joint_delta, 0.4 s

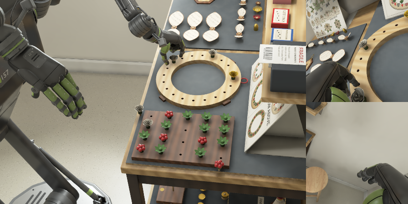R joints 106 45 -51 102 -101 115 -131, 446 -228 499, 0 0 -100, 100 0 0, 96, tips 15 -12 123, 21 106 124, 4 106 125, -13 107 122, -28 104 102. L joints 59 86 -93 115 29 -69 112, 369 499 48, 3 4 -100, -52 -85 -5, 30, tips 15 -16 124, 15 -78 125, 6 -43 74, -10 -40 65, -21 -39 60. Torso joints 451. Base. Camera 1036 -837 1217, -37 63 -68, 90 43 -9

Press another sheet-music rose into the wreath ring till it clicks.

L514524524557522455487499t500500500i500500500m500500500r500500500l500500500 B500500500
